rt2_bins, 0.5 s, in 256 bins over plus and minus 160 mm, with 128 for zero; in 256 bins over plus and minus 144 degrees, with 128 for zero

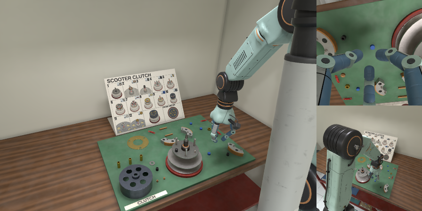R 346 -58 129, 1 1 -100, 62 78 1, 24, tips 0 -20 146, 17 10 147, -17 10 147. Base. Camera -172 471 654, 79 -38 -48, -42 -91 1

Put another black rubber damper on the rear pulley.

0 121 80 85 128 128 127 212 128 128 128 128 128 128 128 128 128 128 128 128
